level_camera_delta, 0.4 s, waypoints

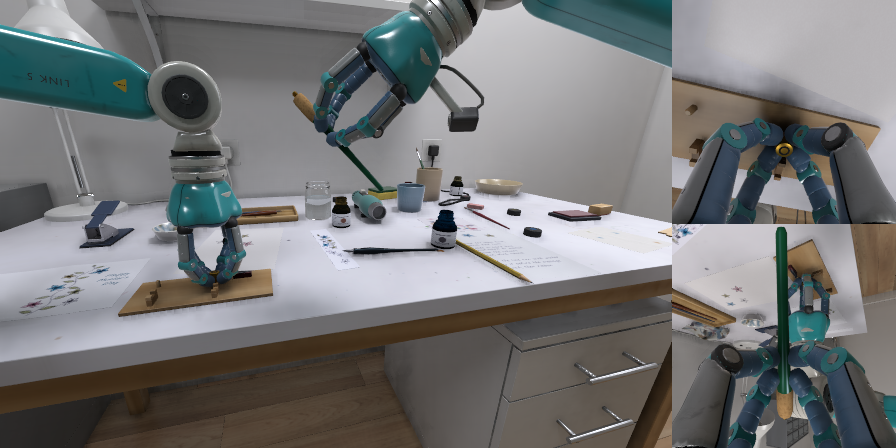R -3 -10 330, -71 68 20, -65 -52 -55, 13, tips 0 -12 122, 12 0 122, 0 14 122, -13 0 123. L -163 173 332, 0 100 0, 27 0 96, 8, tips 0 10 122, 11 0 121, 0 -11 121, -11 0 121. Base. Head 6 17. Camera 941, 0 29 96, 100 0 0

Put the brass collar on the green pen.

R500500500500500500488t500508496i487502494m497485491r516502491 L500492500500500500492t500492496i489500494m500513493r513500493 B500500500 E500500
